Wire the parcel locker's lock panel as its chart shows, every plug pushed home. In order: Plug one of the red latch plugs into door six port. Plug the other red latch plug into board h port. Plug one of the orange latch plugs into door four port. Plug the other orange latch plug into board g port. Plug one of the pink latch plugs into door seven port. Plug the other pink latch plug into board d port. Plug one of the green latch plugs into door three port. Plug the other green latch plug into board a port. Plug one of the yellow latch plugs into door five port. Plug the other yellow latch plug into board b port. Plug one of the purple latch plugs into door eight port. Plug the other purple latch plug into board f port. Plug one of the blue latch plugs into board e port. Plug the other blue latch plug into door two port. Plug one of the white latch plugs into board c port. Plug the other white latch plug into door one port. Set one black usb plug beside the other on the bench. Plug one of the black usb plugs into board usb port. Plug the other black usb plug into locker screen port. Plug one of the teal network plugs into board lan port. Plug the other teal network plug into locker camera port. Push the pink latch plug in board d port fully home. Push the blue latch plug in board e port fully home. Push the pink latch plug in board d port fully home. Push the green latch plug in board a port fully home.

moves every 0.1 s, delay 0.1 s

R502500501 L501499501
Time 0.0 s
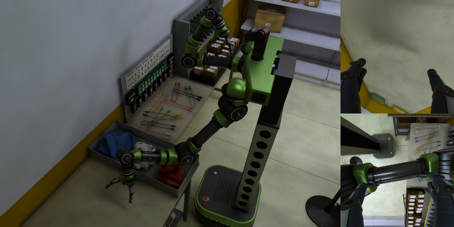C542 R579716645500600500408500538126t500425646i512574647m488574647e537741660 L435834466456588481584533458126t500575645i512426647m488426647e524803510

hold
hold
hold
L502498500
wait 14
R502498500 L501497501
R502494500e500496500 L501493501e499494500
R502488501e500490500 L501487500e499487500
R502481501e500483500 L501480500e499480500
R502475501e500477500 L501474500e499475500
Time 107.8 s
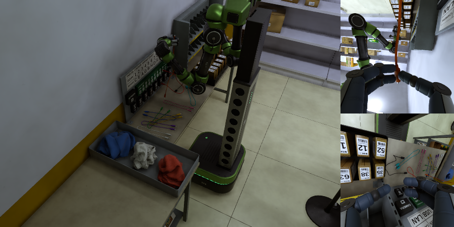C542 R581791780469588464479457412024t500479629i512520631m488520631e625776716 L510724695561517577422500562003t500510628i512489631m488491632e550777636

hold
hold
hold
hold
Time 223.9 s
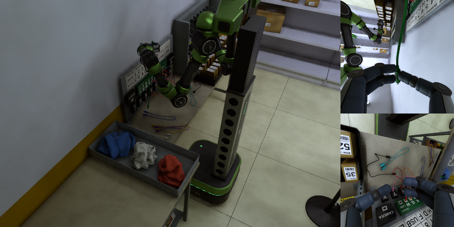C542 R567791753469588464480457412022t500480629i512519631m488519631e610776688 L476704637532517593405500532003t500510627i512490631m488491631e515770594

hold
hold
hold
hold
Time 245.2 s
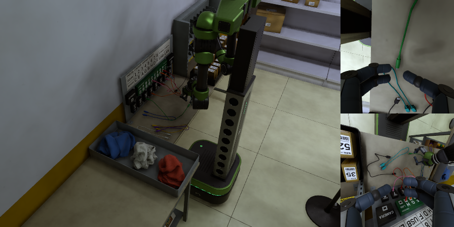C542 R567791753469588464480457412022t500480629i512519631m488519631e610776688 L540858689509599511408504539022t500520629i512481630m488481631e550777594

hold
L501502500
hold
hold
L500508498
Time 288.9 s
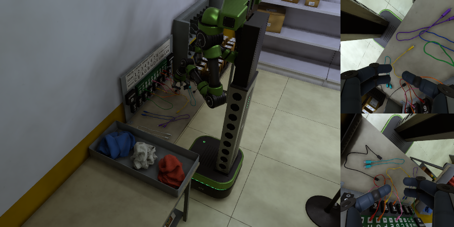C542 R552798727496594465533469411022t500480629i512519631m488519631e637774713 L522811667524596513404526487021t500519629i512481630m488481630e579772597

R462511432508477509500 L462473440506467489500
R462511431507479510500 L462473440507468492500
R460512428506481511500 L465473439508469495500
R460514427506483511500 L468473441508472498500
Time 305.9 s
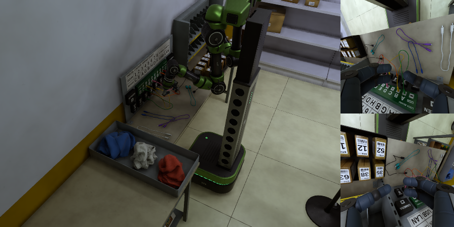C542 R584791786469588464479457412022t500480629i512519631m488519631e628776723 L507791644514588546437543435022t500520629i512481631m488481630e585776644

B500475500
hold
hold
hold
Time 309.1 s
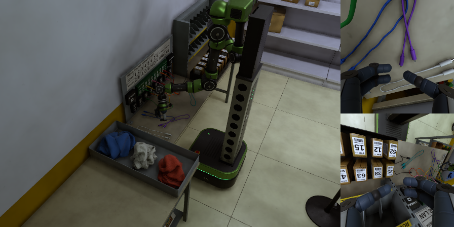C542 R588791792469588464479457412022t500480629i512519631m488519631e631776728 L484857635483598495550504413022t500520629i512481631m488481630e567778647

hold
hold
hold
L503508499
L504516499
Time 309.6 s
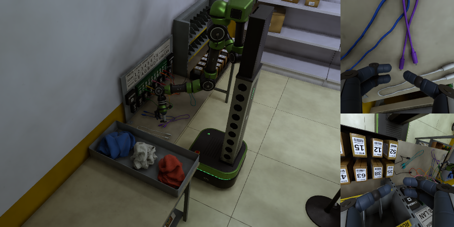C542 R588791792469588464479457412022t500480629i512519631m488519631e631776728 L484860635483598495550504414022t500520629i512481631m488481630e567778647

L505522499499500500500
L504522500
L503520500
L501516500
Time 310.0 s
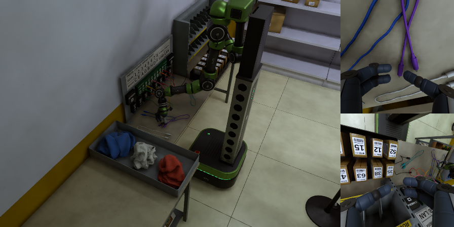C542 R588791792469588464479457412022t500480629i512519631m488519631e631776728 L486867635483598494550503414022t500520629i512481631m488481630e565778647

L501511500
L501507499
L504505496
L506504492
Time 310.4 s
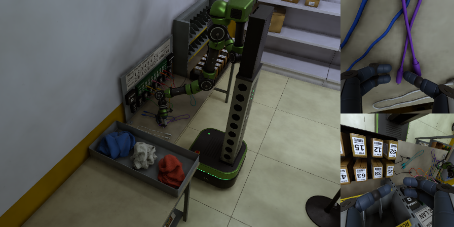C542 R588791792469588464479457412022t500480629i512519631m488519631e631776728 L486869635483598494550503413021t500519628i512481630m488481630e564778647

L505505493
Lt500498502i500503501m500504500
L503504498t500497502i500504501m500505500
hold
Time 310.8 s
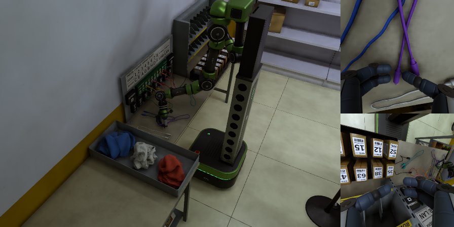C542 R588791793469588464479457412022t500480629i512519631m488519631e631776728 L486869633483598494550503414017t500516628i512482629m488482631e565778647

Lt500497502i500504501m500505500
Lt500497501i500504501m500505500
Lt500497501i500504501m500505500
Lt500499501i500504501m500505500
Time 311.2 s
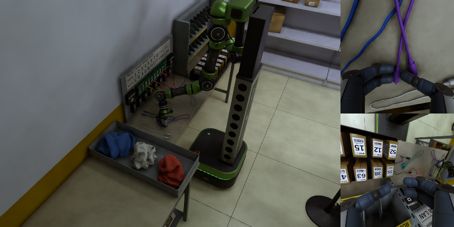C542 R588791792469588464479457412022t500480629i512519631m488519631e631776728 L486869633483598494550503414007t500512628i512487629m488488631e565778647

Lt500502501i500504501m500500499
Lt500500501i500500501m500502499
Lt500495498i500502499m500505497
Lt500490495i500505498m500509496
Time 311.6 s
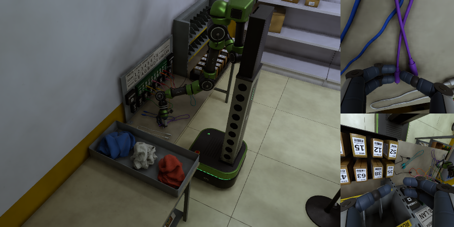C542 R588791792469588464479457412022t500480629i512519631m488519631e631776728 L486869633483598494550503414006t500512628i512489629m488489631e565778647

Lt500489494i500507497m500509495
Li500507497m500509495
L501502499
L500500499
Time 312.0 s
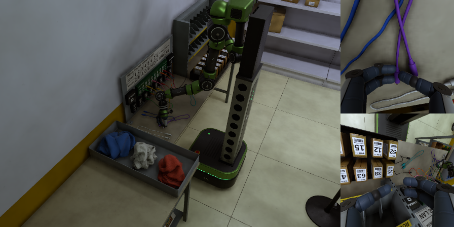C542 R588791792469588464479457412022t500480629i512519631m488519631e631776728 L486869633483598494550503414003t500510627i512489629m488490630e565778647

L500498499
L500497499
L500494500t500493496i500506497
L500491500t500495498i500505498m500507497
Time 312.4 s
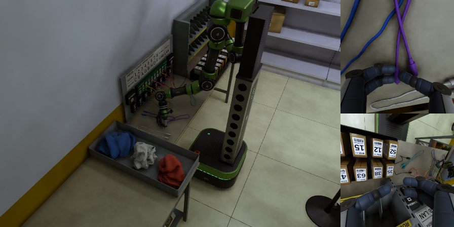C542 R588791792469588464479457412022t500480629i512519631m488519631e631776728 L486869633483598494550503414003t500510627i512489629m488490631e565778647

L501492500
hold
Lt500494497m500507496
hold
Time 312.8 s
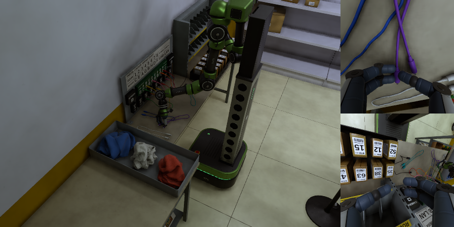C542 R588791792469588464479457412022t500480629i512519631m488519631e631776728 L486867633483598494550503413004t500510627i512489630m488490631e566778647

hold
L500490502
L500479506501500500500
L500466510504500502500
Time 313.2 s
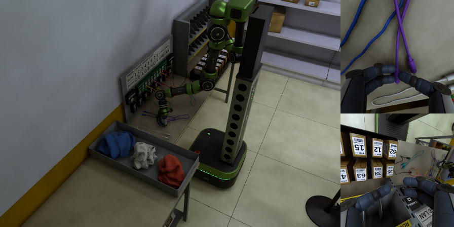C542 R588791792469588464479457412022t500480629i512519631m488519631e631776728 L486865633483598494550503414004t500510627i512489630m488490631e567778647

L502455512509500505500
L503444512517499508500
L505434510525500511500t500493496i500506497m500508495
L506429508532501513500t500492495i500507496m500509495
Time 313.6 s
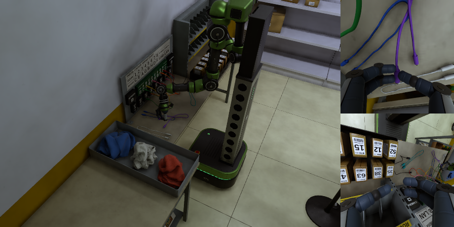C542 R588791792469588464479457412022t500480629i512519631m488519631e631776728 L486851638477597505550516415004t500510627i512489630m488490631e576778647

L507426506536503515500t500490494i500508495m500510494
L508426504538506516500
L509426502538509519500t500491495i500508496
L511428500536513522500
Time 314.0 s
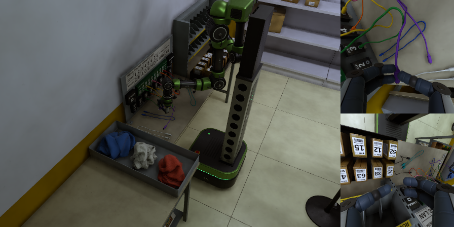C542 R588791792469588464479457412022t500480629i512519631m488519631e631776728 L488824641462579548539561431003t500509627i512489630m488490631e585777651

L513430498533515526500
L516433496530516530500
L520436494527516533500
L524440491523515535500
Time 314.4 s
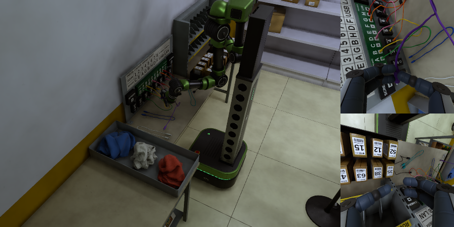C542 R588791792469588464479457412022t500480629i512519631m488519631e631776728 L493801641454543578505588454003t500509627i512489630m488490631e585776657

L526443489519514538500
L526445488514513540500
L525447488510513542500
L522448488505514542500
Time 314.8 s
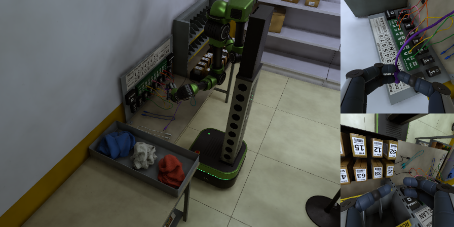C542 R588791792469588464479457412022t500480629i512519631m488519631e631776728 L500783638455512589466589470003t500509627i512489630m488490631e582776662

L518449488500515542500
L513449489495516542500
L510450490491517541500
L507450491488518539500
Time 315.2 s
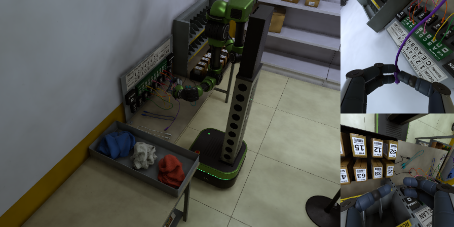C542 R588791792469588464479457412022t500480629i512519631m488519631e631776728 L506766635470496595425563479003t500509627i512489630m488490631e577777657

L506450492485518537500
L505452493484517534500
L504455495483515531500t500493497i500506497m500508496
L503462496485512526500
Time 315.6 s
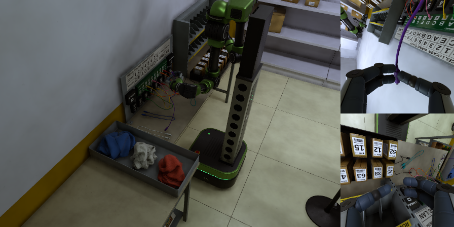C542 R588791792469588464479457412022t500480629i512519631m488519631e631776728 L508750633490504599404524489003t500509627i512489630m488490631e571778645

L503469497487509521500
L502480498492506513500t500495498i500505497m500507496
L502489499t500498499i500503498m500505497
Lt500499500i500502499m500504498
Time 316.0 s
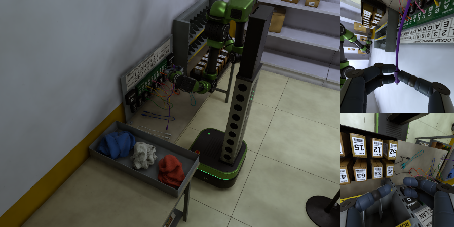C542 R588791792469588464479457412022t500480629i512519631m488519631e631776728 L509741632498518598400501498003t500509628i512489630m488490631e566777639

Lt500498499i500503498m500505497
hold
Lt500497499i500503499m500504498
Lt500497499m500503499
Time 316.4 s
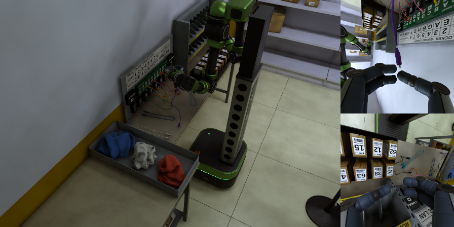C542 R588791792469588464479457412022t500480629i512519631m488519631e631776728 L509741632498517598400500498000t500508627i512492629m488494629e566777638

Lt500502503i500499502m500499502
Lt500498503i500503502m500501502
hold
Lt500499500i500501500m500501500
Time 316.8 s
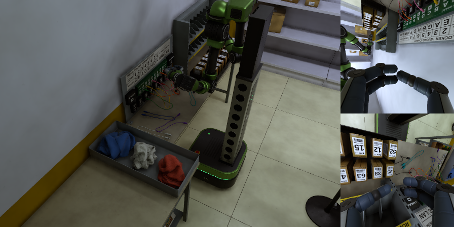C542 R588791792469588464479457412022t500480629i512519631m488519631e631776728 L509741632498517598400500498000t500507630i512493631m488494630e566777638

Lt500494496i500504497m500505497
Lt500491494i500507496m500508496
Lt500489492i500509495m500510495
Lt500495495i500503497m500504497
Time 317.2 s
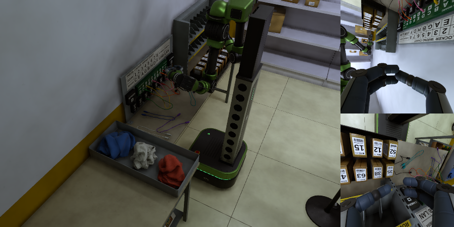C542 R588791792469588464479457412022t500480629i512519631m488519631e631776728 L509741632498517598400500498000t500503628i512496629m488497630e566777638

Lt500507500i500493501m500493500
Lt500516502i500486502m500484501
Lt500517502i500485502
Lt500512502m500489501
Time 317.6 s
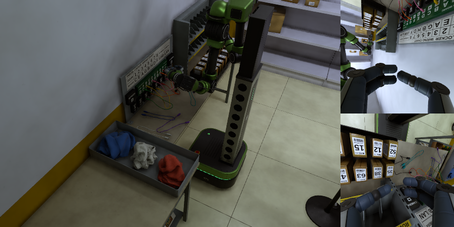C542 R588791792469588464479457412022t500480629i512519631m488519631e631776728 L509741632498517598400500498012t500515629i512486630m488486630e566777638

hold
Li500498500
R501500499 L501500501
R499505492497504501500 L502507503499497496500
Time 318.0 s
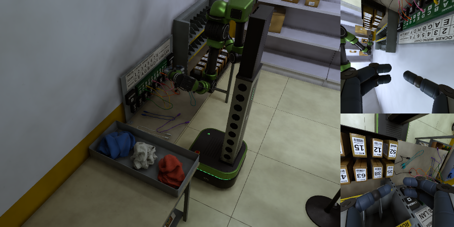C542 R588791792469588464479457412022t500480629i512519631m488519631e631776728 L509741632498517598400500498022t500520629i512481630m488482630e566777638

R495511483493508502500 L502516506498492491500
R489521477487516503500 L503526510495486485500
R483529475482523504500 L504533513491481480500
R475538479478532503500 L505539517486478475500
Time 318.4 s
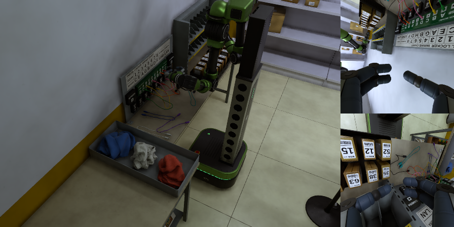C542 R585796786461583459468446422022t500480629i512519631m488519631e634775723 L509748634488523597402514485022t500520629i512481630m488481630e571778646

R469545483475538502500 L505543519481477470500
R463549484474542499500 L503550521477479466500
R459551482474543496500 L502555521474483463500
R456549473476541492500 L502558521470489464500
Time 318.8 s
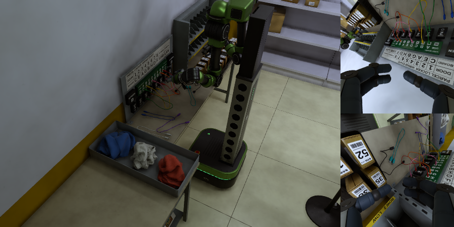C542 R571814779440570460439428467022t500480629i512519631m488519631e637775722 L510767642481554582422543454022t500520629i512481630m488481630e580777657

R457545464478537489500 L503557521467495467500
R468535450482530488500 L503550520467501473500
R483523439486524488500 L503542519468505479500
R507508433490517489500 L502534516474506484500
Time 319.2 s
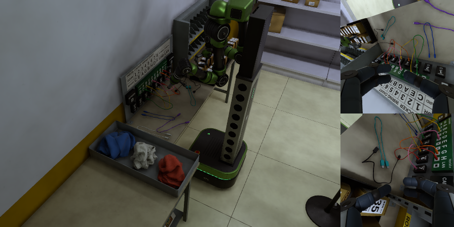C542 R560824766437570466425434501022t500480629i512519631m488519631e644774724 L510783648501580560435546440022t500520629i512481630m488481630e588776654

R527495433493512491500 L501528513481506488500
R533492433495510490500 L501519508489504492500
R528496433495511486500 L501510504
R513507437496513482500
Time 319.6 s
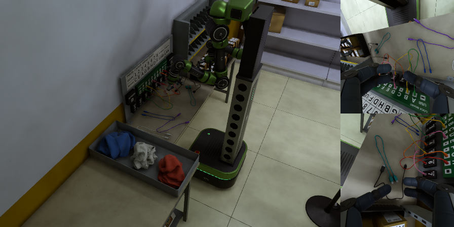C542 R568824743442576470419444517022t500480629i512519631m488519631e663767724 L511790651513588546437543436022t500520629i512481630m488481630e589776650

R499517442498515480500
R489526444500517478500
R482531441503520475500
R479534437506523472500
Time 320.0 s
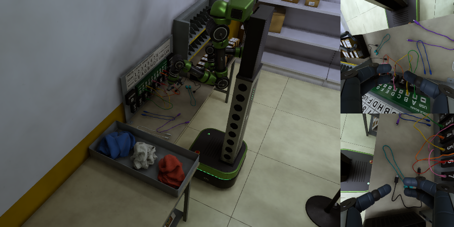C542 R567831725457588480413465534022t500480629i512519631m488519631e661770745 L511791651513588545437543435022t500520629i512481630m488481630e589776650

R478535433510525471500
R478534432513525470500
R480531436514522472500
R482527443514518475500
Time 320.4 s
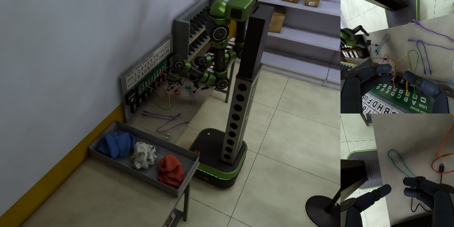C542 R560845702490599504418489557022t500480629i512519631m488519631e633778747 L511791651513588545437543435022t500520629i512481630m488481630e589776650

R485521455513513479500
R489515467510509484500
R493508480506505490500
hold
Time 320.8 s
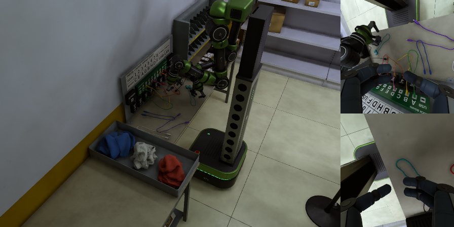C542 R557850692508598516423496564022t500480629i512519631m488519631e613777737 L511791651513588546437543435022t500520629i512481630m488481630e589776650

hold
hold
hold
hold
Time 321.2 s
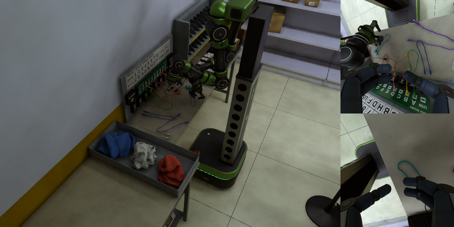C542 R557850692509598516423497564022t500480629i512519631m488519631e612777736 L511791651513588546437543435022t500520629i512481630m488481630e589776650

hold
B500501500
B500508500
B500520500
B500534500
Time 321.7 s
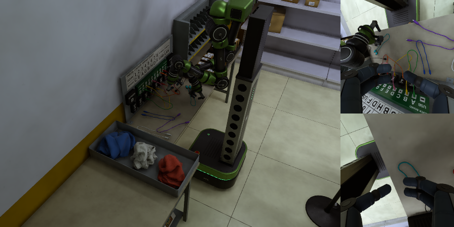C542 R555850688508599515423497564022t500480629i512519631m488519631e610777733 L509790647513588545437542435022t500520629i512481630m488481630e587776646

B500544499
B500551499
B500554500
B500553500
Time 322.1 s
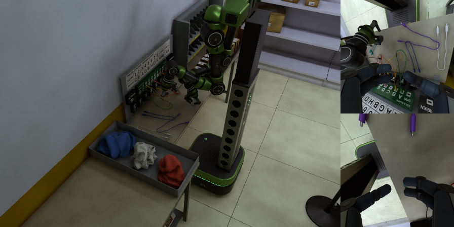C542 R543850667509598516423497564022t500480629i512519631m488519631e600777714 L497791625513588546437543436022t500520629i512481630m488481630e576776628

B500548499
B500539499
B500528500
B500515500
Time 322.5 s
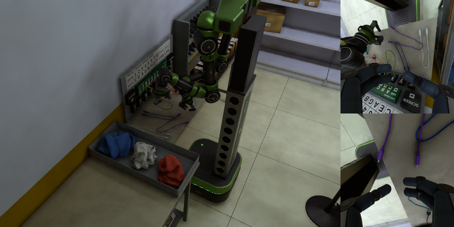C542 R536850654509598516424497564022t500480629i512519631m488519631e592777699 L490791613514588546437543436022t500520629i512481630m488481630e568776612

hold
hold
hold
hold
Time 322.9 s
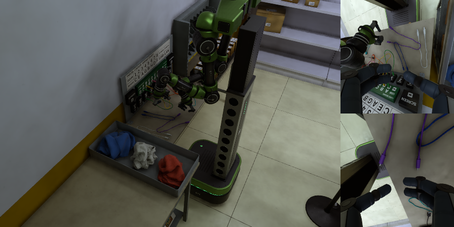C542 R536850654509598515424497565022t500480629i512519631m488519631e591777698 L490791613513588545437543436022t500520629i512481630m488481630e568776611

hold
hold
hold
hold
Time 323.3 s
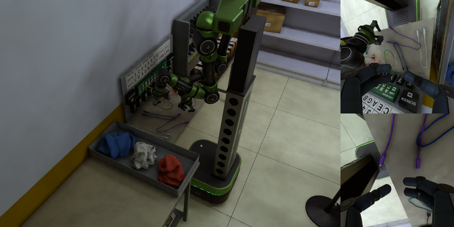C542 R535850653509598516424497564022t500480629i512519631m488519631e591777698 L489791612514588546437543436022t500520629i512481630m488481630e567776611

hold
R495501504
R488504508500501501500
R478507512499501502500
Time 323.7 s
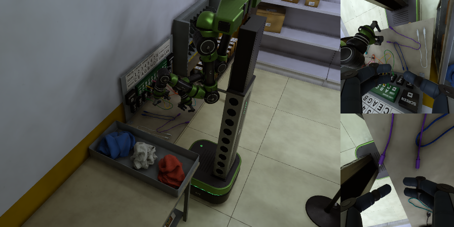C542 R533851655508598515424496565022t500480629i512519631m488519631e590777697 L490791613513588546437543436022t500520629i512481630m488481630e567776611

R471510516499500503500
R467512518499499502500
R469514518500499500500
R477517513501499499500
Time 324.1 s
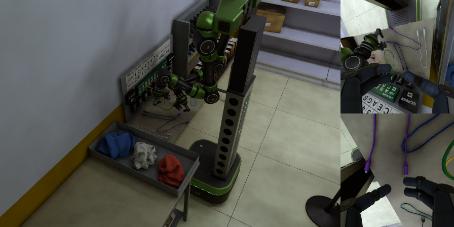C542 R524854660507599514424496565022t500480629i512519631m488519631e583775696 L489791612513588546437543436022t500520629i512481630m488481630e567776611

R487517508
R495513503501500499500
hold
hold
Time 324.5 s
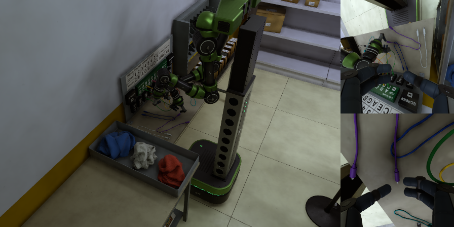C542 R520859661509598515424497564022t500480629i512519631m488519631e577774694 L489791612514588546437543436022t500520629i512481630m488481630e567776611

hold
hold
R501508501
R501516501
R501522501
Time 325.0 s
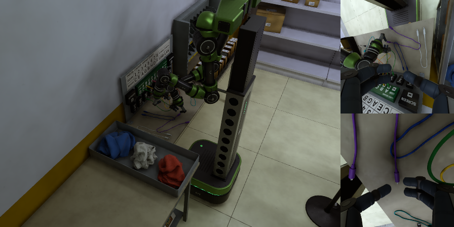C542 R520861662509598516424497564022t500480629i512519631m488519631e576773694 L489791612514588546437543436022t500520629i512481630m488481630e567776611

R501522501
R501520500
R501516500
R502512500
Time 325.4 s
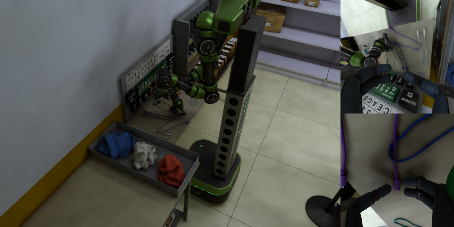C542 R520868662509598516424497564022t500480629i512519631m488519631e572772693 L489791612514588546437543436022t500520629i512481630m488481630e567776611

R501508500
Rt500503501i500496500m500495499
Rt500503501m500494499
Ri500496501
